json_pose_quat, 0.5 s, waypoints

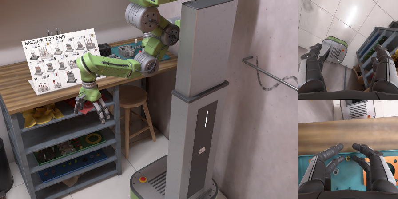R 512 -227 828, -40 7 -91, 17 98 0, 21, tips 18 -19 147, 18 18 146, -18 18 146, -18 -18 146. L 96 469 924, 0 0 -100, 93 37 0, 126, tips 18 74 147, 18 -74 147, -18 -74 147, -18 74 147. Base. Camera -980 1047 1782, 64 -54 -54, -63 -77 2
{"right": {"position": [0.512, -0.227, 0.828], "rotation": [0.209, -0.086, -0.974, -0.017], "gripper": 0.021, "thumb": [0.018, -0.019, 0.147], "index": [0.018, 0.018, 0.146], "middle": [-0.018, 0.018, 0.146], "ring": [-0.018, -0.018, 0.146]}, "left": {"position": [0.096, 0.469, 0.924], "rotation": [0.001, 0.560, 0.828, 0.000], "gripper": 0.126, "thumb": [0.018, 0.074, 0.147], "index": [0.018, -0.074, 0.147], "middle": [-0.018, -0.074, 0.147], "ring": [-0.018, 0.074, 0.147]}, "base": [0.000, 0.000, 0.000]}

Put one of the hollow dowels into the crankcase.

{"right": {"position": [0.512, -0.227, 0.825], "rotation": [0.207, -0.086, -0.974, -0.017], "gripper": 0.014, "thumb": [0.018, -0.014, 0.147], "index": [0.018, 0.014, 0.146], "middle": [-0.018, 0.014, 0.146], "ring": [-0.018, -0.014, 0.146]}}
